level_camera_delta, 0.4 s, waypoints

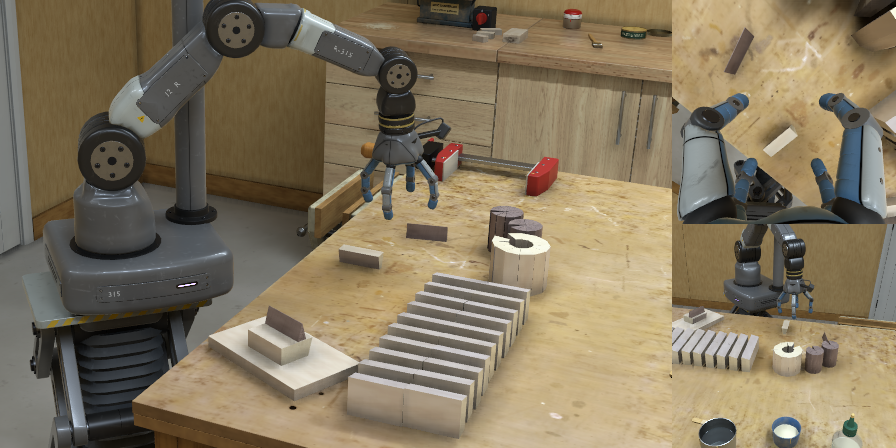R 126 655 1794, 9 99 7, -37 10 -92, 100, tips 0 -56 123, 56 0 123, 0 57 123, -56 0 124. Camera 772, 1 37 93, 100 -3 0

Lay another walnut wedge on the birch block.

R548511600505480496500t500499500i501500499m500500500r499500500
